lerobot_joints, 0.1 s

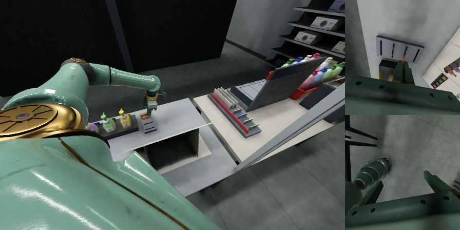R joints 108 13 68 106 23 131 8, 200 -584 439, 0 0 -100, 0 -100 0, 110. L joints 78 68 -102 90 109 -93 23, 384 469 105, -22 13 -97, -49 -87 -1, 3. Torso joints 404. Base. Head 39 49. Camera 105 49 639, 51 42 -75, 63 -77 0
{"right_j1.pos": 108.4, "right_j2.pos": 13.0, "right_j3.pos": 67.6, "right_j4.pos": 106.0, "right_j5.pos": 23.4, "right_j6.pos": 130.6, "right_j7.pos": 8.4, "right_grip.pos": 100, "left_j1.pos": 78.3, "left_j2.pos": 67.9, "left_j3.pos": -102.1, "left_j4.pos": 89.7, "left_j5.pos": 109.5, "left_j6.pos": -93.0, "left_j7.pos": 22.8, "left_grip.pos": 3, "t1.pos": 404.4, "forward.pos": 0.0, "left.pos": 0.0, "turn_left.pos": 0.0, "pan.pos": 39.3, "tilt.pos": 48.7}

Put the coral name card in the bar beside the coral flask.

{"right_j1.pos": 108.4, "right_j2.pos": 13.0, "right_j3.pos": 67.5, "right_j4.pos": 106.1, "right_j5.pos": 23.3, "right_j6.pos": 130.6, "right_j7.pos": 8.4, "right_grip.pos": 100, "left_j1.pos": 81.3, "left_j2.pos": 73.6, "left_j3.pos": -100.5, "left_j4.pos": 90.4, "left_j5.pos": 112.8, "left_j6.pos": -98.3, "left_j7.pos": 19.2, "left_grip.pos": 0, "t1.pos": 404.4, "forward.pos": 0.0, "left.pos": 0.0, "turn_left.pos": 0.0, "pan.pos": 39.2, "tilt.pos": 48.7}
